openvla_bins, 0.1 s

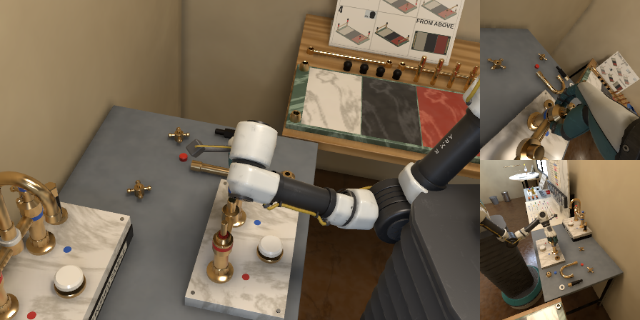R -5 38 1094, -4 71 70, -6 -70 71, 34, tips 15 21 124, 24 69 125, 6 70 125, -10 43 56, -22 42 51. Base. Camera 938, 8 -72 -69

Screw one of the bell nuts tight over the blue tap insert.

128 127 127 127 124 126 85 128 124 129 128 130 128 128 131 129 128 128 128 128 128 128 128 128 128
